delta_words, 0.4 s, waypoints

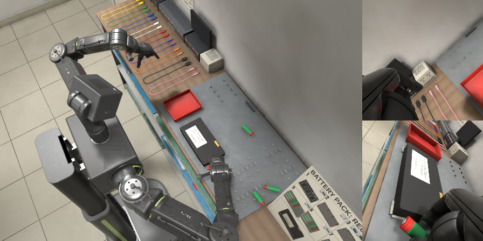R 46 1311 554, 0 100 0, -5 0 100, 6, tips 13 27 105, 13 53 105, 5 38 53, -9 36 47, -18 35 43. L -226 1080 981, 0 100 0, -88 0 -48, 61, tips 13 11 103, 13 -89 104, 5 -37 62, -8 -34 56, -18 -33 51. Base. Camera 1370, -6 85 52, 100 7 0

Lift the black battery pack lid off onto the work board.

R right 20 up 20 away 24 tipnear 5 cw 10 tipright 2 close 6t501512497i502489496m500500501r500500500l500500500 L right 0t500500500i500500500m500500500r500500500l500500500 B500500500
